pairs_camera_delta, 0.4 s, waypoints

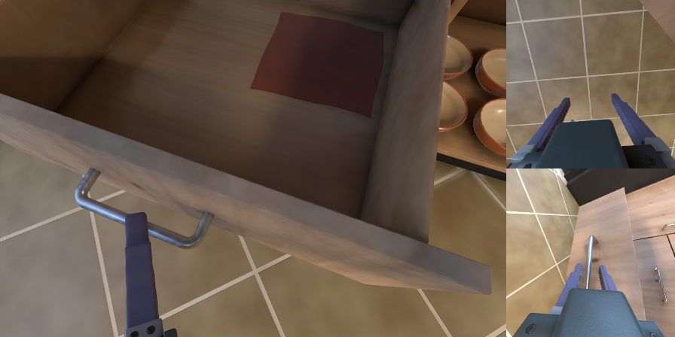R -108 69 235, -37 -63 68, 17 -77 -61, 32. L -285 189 181, 0 39 92, 91 -39 16, 80. Camera 638, 0 -39 -92

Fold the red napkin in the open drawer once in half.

R: position x=+62 y=+14 z=-77 rotation rx=+0.4 ry=-0.1 rz=-0.2 | L: position x=+0 y=+0 z=+0
